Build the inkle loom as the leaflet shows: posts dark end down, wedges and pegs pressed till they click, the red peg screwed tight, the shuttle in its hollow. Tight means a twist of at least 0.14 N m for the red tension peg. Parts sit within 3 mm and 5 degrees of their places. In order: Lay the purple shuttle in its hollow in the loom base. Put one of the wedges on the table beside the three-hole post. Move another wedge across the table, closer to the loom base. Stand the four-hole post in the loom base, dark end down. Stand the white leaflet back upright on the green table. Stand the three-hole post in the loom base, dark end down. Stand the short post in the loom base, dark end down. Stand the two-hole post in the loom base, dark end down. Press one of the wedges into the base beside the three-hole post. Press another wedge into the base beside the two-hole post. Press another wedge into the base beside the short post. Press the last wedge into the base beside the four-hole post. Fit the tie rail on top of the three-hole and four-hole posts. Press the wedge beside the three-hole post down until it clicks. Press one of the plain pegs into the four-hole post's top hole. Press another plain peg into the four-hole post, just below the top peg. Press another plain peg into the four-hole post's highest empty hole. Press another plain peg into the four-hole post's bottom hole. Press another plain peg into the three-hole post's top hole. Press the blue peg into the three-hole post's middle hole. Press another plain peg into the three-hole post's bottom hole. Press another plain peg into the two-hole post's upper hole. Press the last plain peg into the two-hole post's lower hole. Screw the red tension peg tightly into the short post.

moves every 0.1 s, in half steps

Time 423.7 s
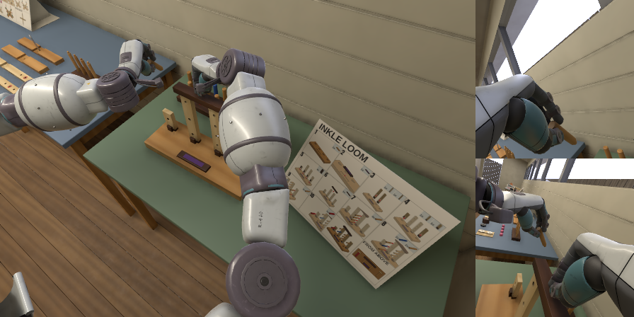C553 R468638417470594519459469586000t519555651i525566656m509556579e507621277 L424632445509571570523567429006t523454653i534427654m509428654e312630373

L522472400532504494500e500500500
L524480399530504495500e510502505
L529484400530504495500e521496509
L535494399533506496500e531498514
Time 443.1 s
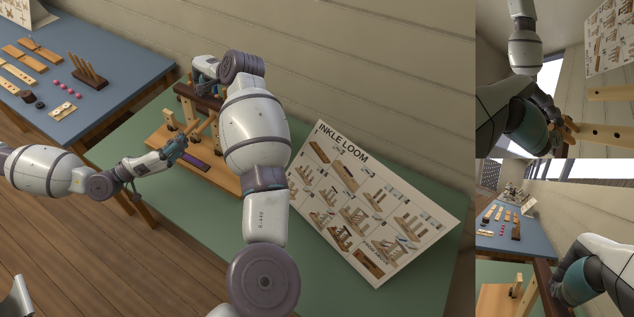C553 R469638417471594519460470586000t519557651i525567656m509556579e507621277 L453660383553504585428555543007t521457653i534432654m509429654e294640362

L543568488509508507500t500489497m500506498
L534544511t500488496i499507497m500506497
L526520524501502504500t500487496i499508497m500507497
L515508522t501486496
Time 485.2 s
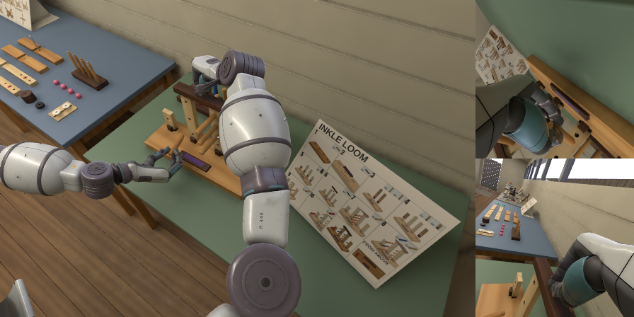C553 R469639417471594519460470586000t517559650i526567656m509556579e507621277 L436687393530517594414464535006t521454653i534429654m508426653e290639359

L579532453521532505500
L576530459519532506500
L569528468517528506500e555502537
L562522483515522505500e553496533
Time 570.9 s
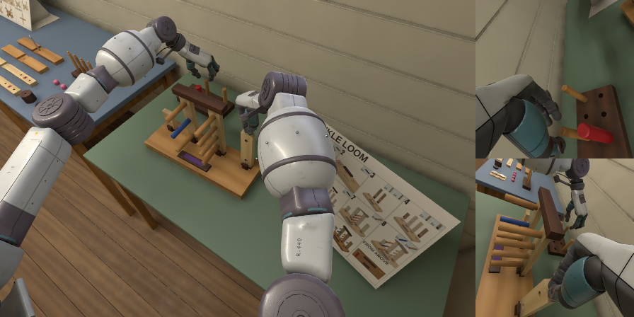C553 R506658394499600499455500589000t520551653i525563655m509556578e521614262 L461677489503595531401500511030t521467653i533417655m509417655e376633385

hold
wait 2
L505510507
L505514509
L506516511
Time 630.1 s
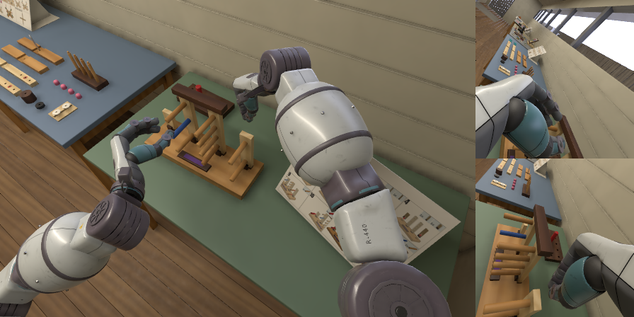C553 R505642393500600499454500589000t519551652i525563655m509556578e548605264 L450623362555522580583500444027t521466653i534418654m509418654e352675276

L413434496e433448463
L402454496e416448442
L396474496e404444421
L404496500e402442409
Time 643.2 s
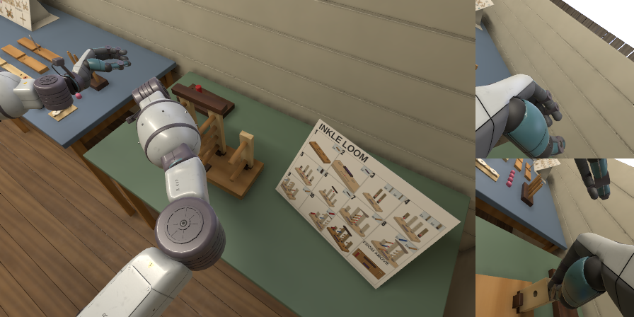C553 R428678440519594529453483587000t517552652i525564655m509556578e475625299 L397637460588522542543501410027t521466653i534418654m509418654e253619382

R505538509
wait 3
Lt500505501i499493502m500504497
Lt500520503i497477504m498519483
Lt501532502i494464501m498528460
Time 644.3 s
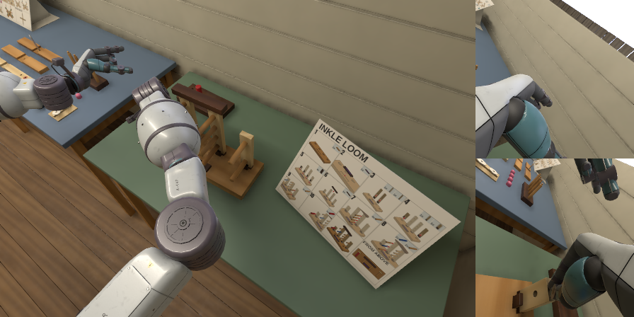C553 R428678440519594529453483587000t517552652i525564655m509556578e475625299 L397637460588522542543501410083t522512652i523372654m508445595e253619382

Lm501501496
hold
R505540507 Lm500500499
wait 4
L504506509t500497501
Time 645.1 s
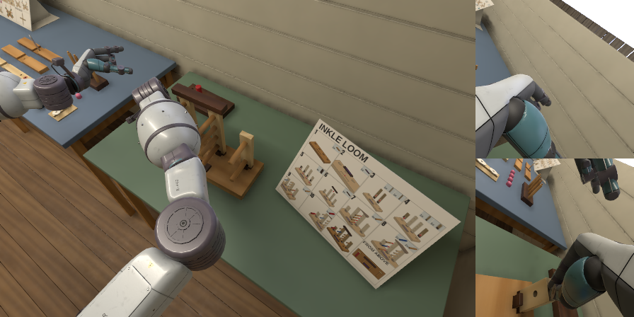C553 R428678440519594529453483587000t517552652i525564655m509556578e475626299 L397637460588522542543501410085t521514652i522371653m508446593e253619382

L504504518500500506500t500491501i500504501
L506500528501500515500t500488502i500507502
L507494540505500524500t500487501i500509502
L508490550506500532500t500488500i500510501
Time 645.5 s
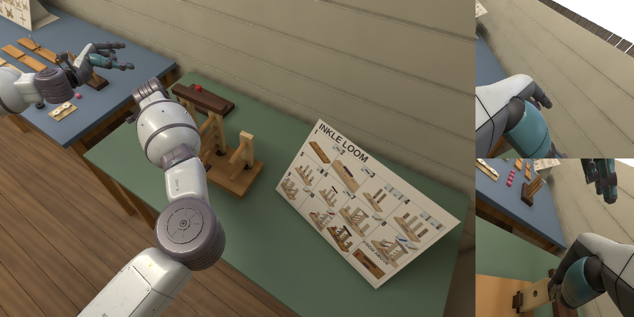C553 R428678440519594529453483587000t517552652i525564655m509556578e475626299 L397636464585531543543508410068t521500654i522379655m508446593e255621384

L509488559508500538500t500490500i500511500
L512490560508502538500t500490500i500510500
L515494556508504538500t500490500i500509500
L517498551508508540500t500489500i500509500
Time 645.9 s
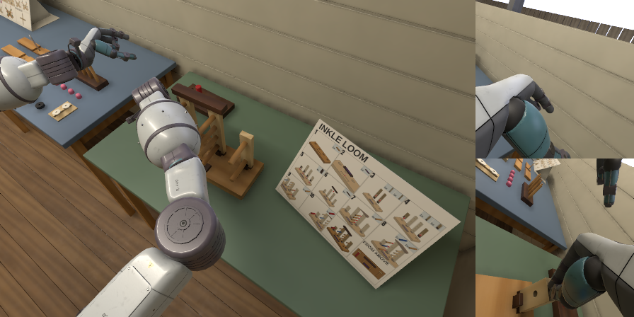C553 R428678440519594529453483587000t517552652i525564655m509556578e475626299 L399634474575550543536523410049t521488654i522392655m508446593e261636390

L520502542510512539500t500490500i500510500
L523504534511516536500t500491500i500510500
L526508524513518534500t500492500i500510500
L527514520512520532500t500492500i500510500
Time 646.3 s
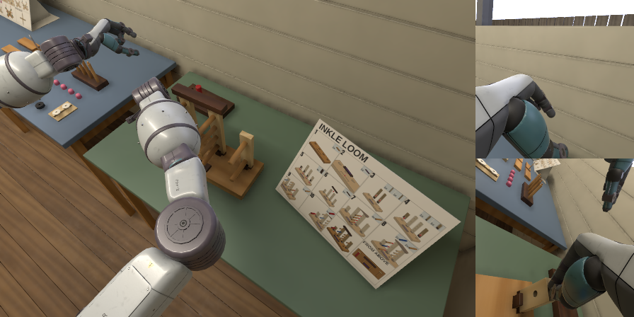C553 R428678440519594529453483587000t517552652i525564655m509556578e475625299 L402634479566563539520535409034t521478654i522403655m508446593e270649394

L526516514511522530500t500500499i500503499
L529518508511526528500t501490498i501512498m500500497
L530520506511528528500t500501500i500504500m500499500
L529522504509528529500t500499500i500502500m500500501
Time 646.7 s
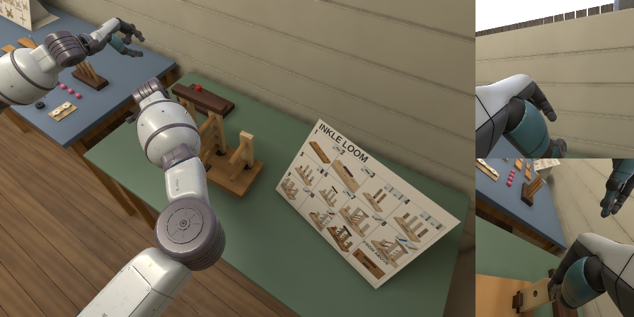C553 R428678440519594529453483587000t517552652i525564655m509556578e475626299 L408637479558575534493545411023t522472653i522413654m508446592e274651396

L531524503508528527500t500491499i501510499m500500499
L532524501508530527500t500499500i500499500m500500501
L535528502507530525500
L535528502507530525500t500505501i499494501
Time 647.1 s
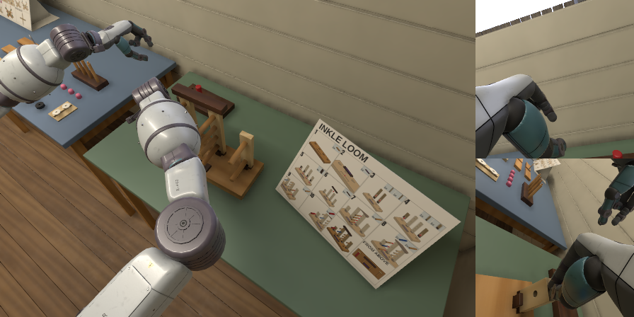C553 R428678440519594529453483587000t517552652i525564655m509556578e475626299 L414641478549583527467547418021t521471653i522412654m508446593e279653399

L537534503507532523500
L538534505507532523500
L540536504504532522500t500501500
L543538505502534523500
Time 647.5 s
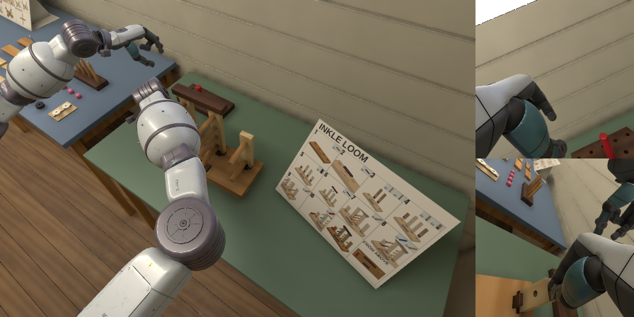C553 R428678440519594529453483587000t517552652i525564655m509556578e475626299 L420646477542588522445544429023t522472653i522411655m508446593e287656401

L545540507502534523500
L546542508502534523500
L546542508501534521500e561508515
L548544508501536521500e568506515
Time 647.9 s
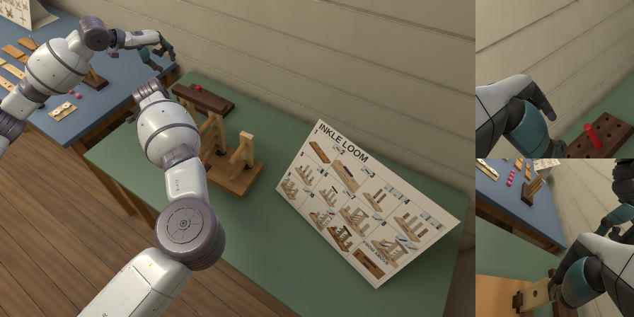C553 R428678440519594529453483587000t517552652i525564655m509556578e475626299 L429654476531594514422534448024t521473653i522411655m508446593e299658405

L548546510499536520500e574504515
L550548509499536520500
L549550511497536520500
L551550511497536520500
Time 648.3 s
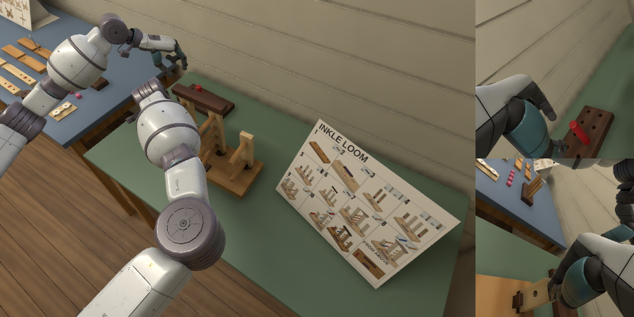C553 R428678440519594529453483587000t517552652i525564655m509556578e475626299 L438662477521598507407522470024t521473653i522411655m508446593e315659408

L552552513497534520500
L553552510498534518500
L551550511498534518500
L550550509498534518500
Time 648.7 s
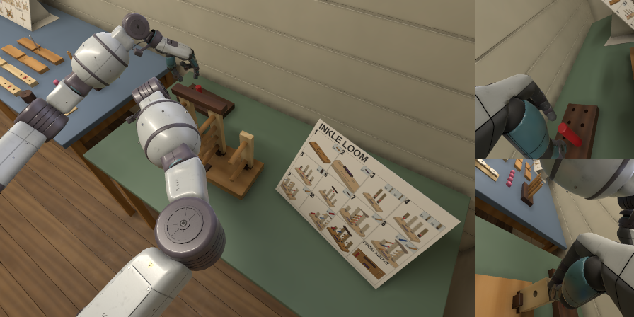C553 R428678440519594529453483587000t517552652i525564655m509556578e475625299 L447671477510600501401510493024t521473653i522411655m508446593e335657409

L546544508498530518500
L540538509499524515500
L529528508500518511500
L520524507498512507500
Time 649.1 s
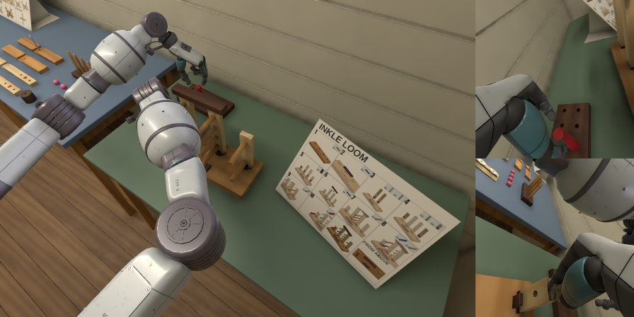C553 R428678440519594529453483587000t517552652i525564655m509556578e475625299 L453676478501600500400501509024t521473653i522411655m508446593e353652407

L511516507500506504500
hold
hold
hold
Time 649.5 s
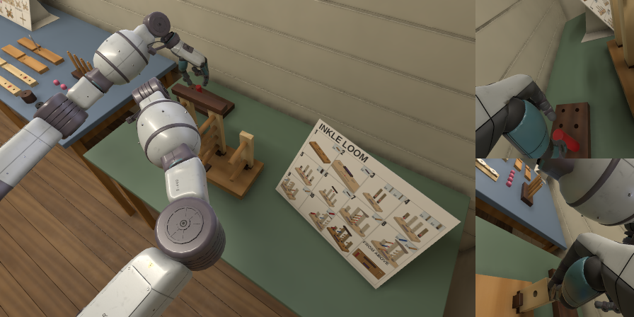C553 R428678440519594529453483587000t517552652i525564655m509556578e475626299 L454677478500600500401500511024t521473653i522411655m508446593e356651407

hold
L503510507
L504514509
L504516511
L504514511
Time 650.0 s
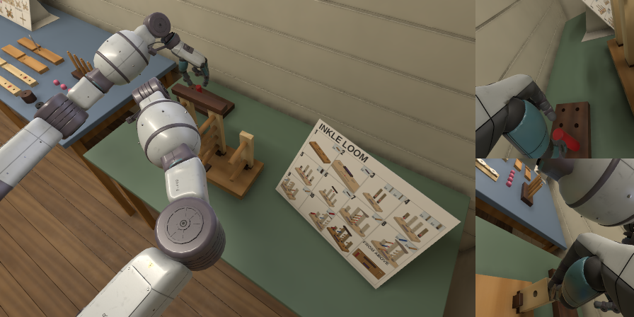C553 R428678440519594529453483587000t517552652i525564655m509556578e475626299 L454678478500600500401500511024t521473653i522411655m508446593e356651407

hold
L503508507
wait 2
L503514507498500501500
L503520507
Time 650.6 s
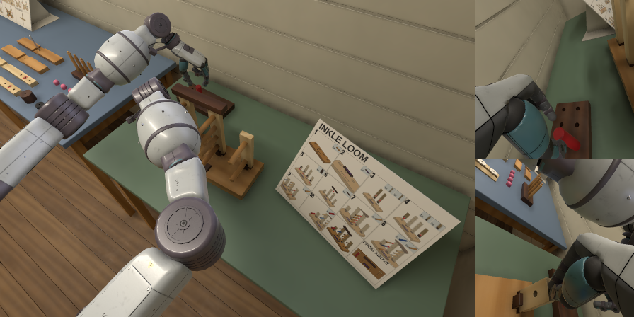C553 R428678440519594529453483587000t517552652i525564655m509556578e475626299 L454678479500600500401500511024t521473653i522411655m508446593e357651407

L503528507496502501500
L503532507
L503534507
L503530507
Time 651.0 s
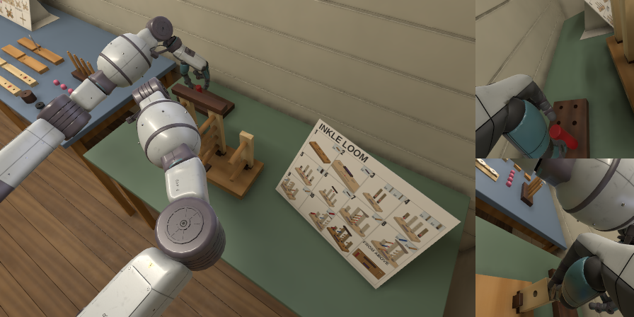C553 R428678440519594529453483587000t517553652i525564655m509556578e475626299 L455682479499600499401500512024t521473653i522411655m508446593e358652406

L501526508
L503520507
hold
hold
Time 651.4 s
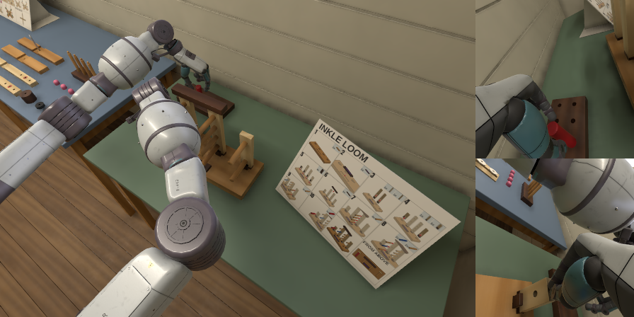C553 R428678440519594529453483587000t517552652i525564655m509556578e475626299 L455685479499600499401500512024t521473653i522411655m508446593e358653406

hold
L500508506t500499500i500502500
Lt500495500i501506500
hold
Li501506500
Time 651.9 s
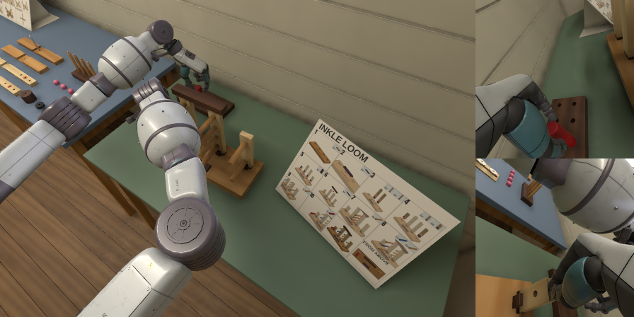C553 R428678440519594529453483587000t517552652i525564655m509556578e475626299 L454685479499600499401500512020t522470653i523415655m508446593e358654406

Lt500496500i500505500
Li500505500
Lt500496500i500505500
Lt500496500i501505500
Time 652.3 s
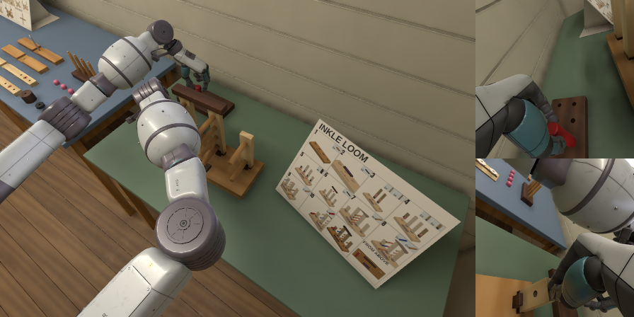C553 R428678440519594529453483587000t517552652i525564655m509556578e475626299 L454685479499600499401500512012t522466653i523421655m508446593e358654406

Lt500496500i501505500
Lt500499499i501503499
Lt500495499i501507498m500500497
Lt500490497i501510496m500501496
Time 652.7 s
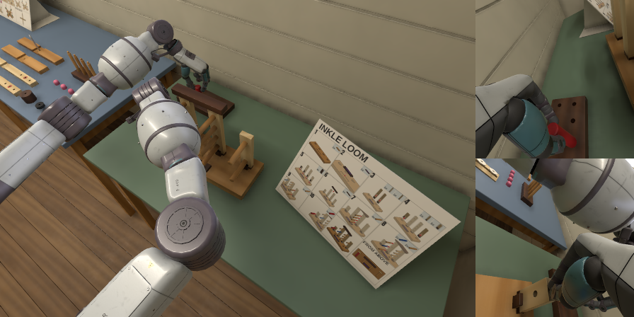C553 R428678440519594529453483587000t517552652i525564655m509556578e475626299 L454685479499600499401500512010t522465653i524424655m508445592e358653406

Lt501488497i501511497
Lt501487497i501511497m500500496
Li502511497m500500496
Li502512496m500500496
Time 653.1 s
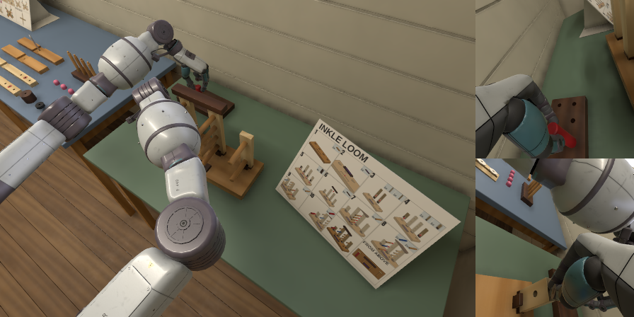C553 R428678440519594529453483587000t517552652i525564655m509556578e475626299 L454685479499600499401500512008t521463653i524424655m509446587e358654406

Lm500500496
Lt502488497m500500496
L502496506m500500496
L502478506m500500496
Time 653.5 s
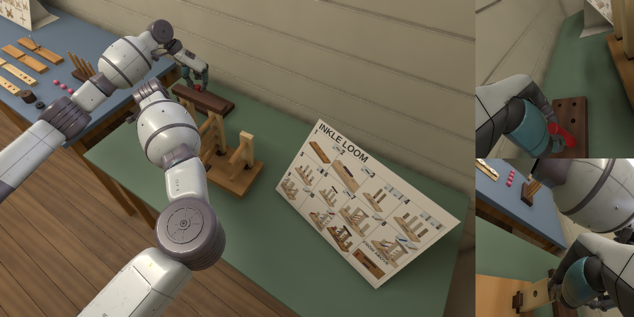C553 R428678440519594529453483587000t517552652i525564655m509556578e475626299 L454684479499600499401500512008t522464653i524424655m509446582e358653406

L492456507503498501500
L470442511509494501500m500499498e451484512
L441442518520488501500e406498518
L415450523528482500500e372508518
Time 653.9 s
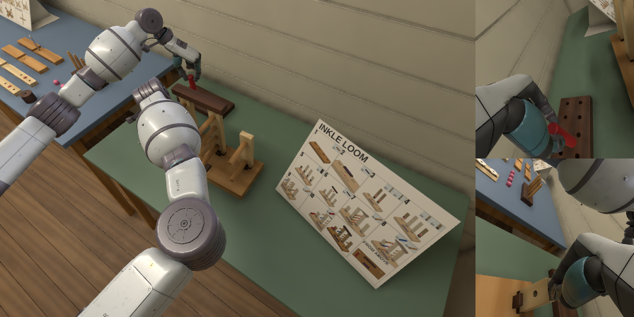C553 R428678440519594529453483587000t517553652i525564655m509556578e475626299 L449673481499600506400498507008t522464653i524424655m509445579e349651408

L399464521532482499500
L393474517534486500500
L390484507536490499500
L389492499537496501500
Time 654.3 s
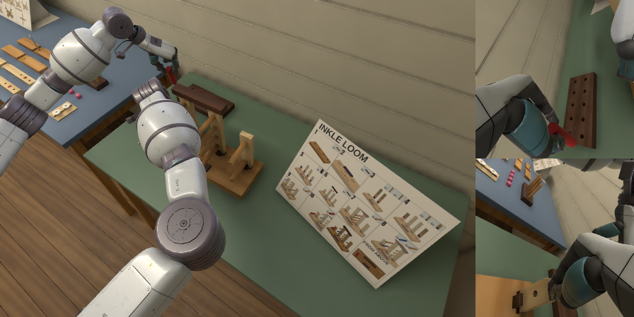C553 R428678440519594529453483587000t517553652i525564655m509556578e475625299 L427666483497595530400498496009t522464653i524424655m509445579e319653409

L386500492537500501500
L389506484537506501500e335476464
L397514475537510503500
L407518469536512504500
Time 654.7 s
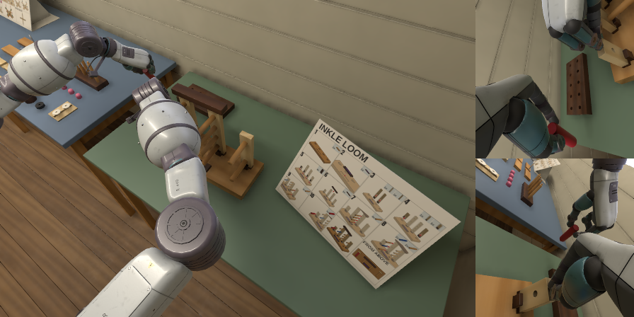C553 R428678440519594529453483587000t517553652i525564655m509556578e476626299 L403665479497581558400497499009t522464653i524424655m509445579e286650402

L425524460536516504500
L444526453534518504500
L464532445532520505500
L484534440530522506500
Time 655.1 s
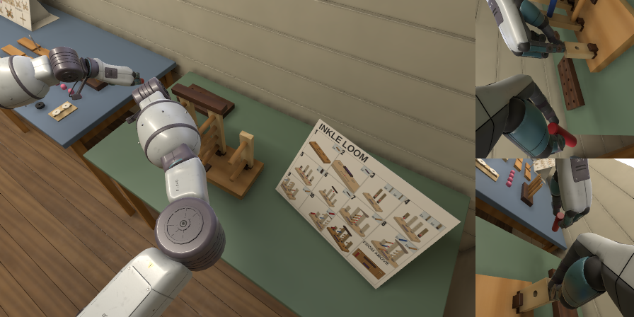C553 R428678440519594529453483587000t517553652i525564655m509556578e475626299 L392668469503565576401493510009t522464653i524425655m509445579e263637391

L501538434531524508500
L514540429529526508500
L521542426529526508500
L524542427529526508500
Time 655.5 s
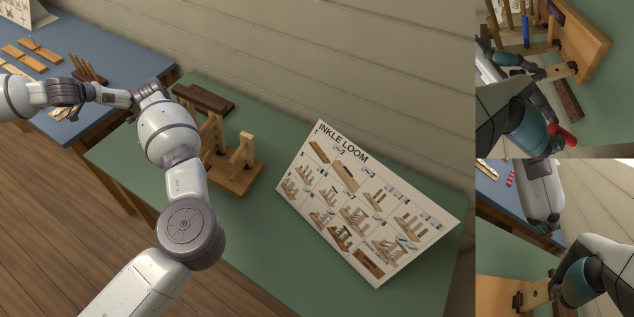C553 R428678440519594529453483587000t517553652i525564655m509556578e476626299 L394673456513550586404485523009t522464653i524425655m509445579e255629385

L525542424529528508500
L526542426528528507500
L524542427528526507500
L524542427529526508500
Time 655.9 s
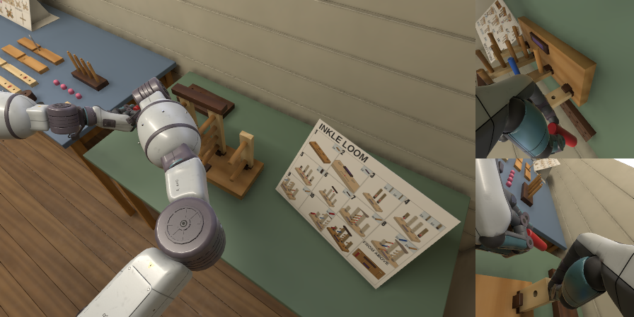C553 R428678440519594529453483587000t517553652i525564655m509556578e475626299 L400680438529530591411473537009t522464653i524425655m509445579e253627383

L524542427529526508500
L524542427529526508500
L523540430529526508500
L523538431529526508500
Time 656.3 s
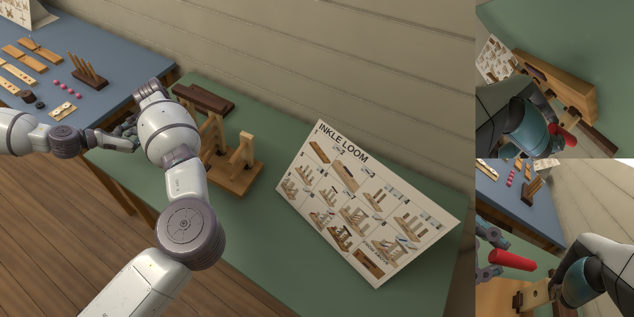C553 R428678440519594529453483587000t517553652i525564655m509556578e475626299 L405686422544513589421459545009t522464653i524425655m509445579e254629384

L525538441526524507500
L526532454521520505500
L525524480514514503500
L524516508508508504500
